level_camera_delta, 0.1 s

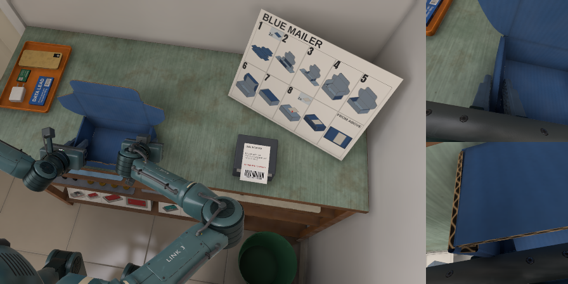R -180 961 421, 11 78 62, -99 2 15, 9. L -392 939 406, 12 68 72, 98 2 -18, 21. Base. Camera 984, 1 92 40, 100 -1 0

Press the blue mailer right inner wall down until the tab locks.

R500504500502500499491 L501502510498499501499 B500500500
